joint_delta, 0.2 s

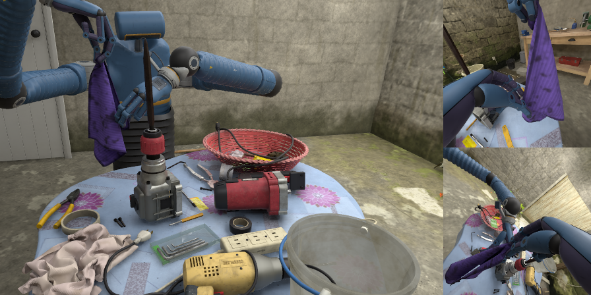R joints 111 25 -41 68 105 -99 -34, 865 -137 1095, 1 20 -98, 6 98 20, 0, tips 15 33 144, 23 46 143, 6 45 143, -9 36 58. L joints 115 30 -79 90 92 -48 46, 864 -84 927, -14 -57 -81, -90 42 -14, 31, tips 15 -19 144, 23 -65 142, 6 -64 142, -9 -32 70. Torso joints 101. Camera 1753 -85 1203, -88 28 -38, 28 96 4

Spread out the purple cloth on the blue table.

R500500500500500500500501t502522497i497489495m500490494r500500500 L500500500500500500500491t500495500i500505500m500504500r500501500
